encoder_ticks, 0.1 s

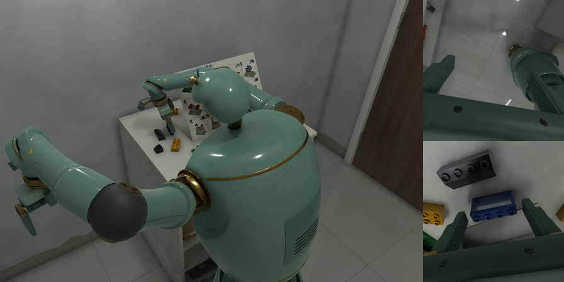R joints 118 11 -119 54 -106 106 -60, 663 -179 40, -11 -23 -97, 90 -43 0, 82. L joints 50 141 -27 120 164 -98 31, 327 467 254, 0 0 -100, 0 -100 0, 110. Torso joints 145. Base. Camera -324 626 926, 53 -58 -61, -73 -68 2
3396,2178,696,2662,838,3258,1362,82,2615,3652,1745,3410,3912,931,2396,110,145,0,0,2048

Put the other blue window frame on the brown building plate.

3389,2176,695,2660,836,3251,1364,82,2615,3652,1745,3410,3912,931,2396,110,145,0,0,2048
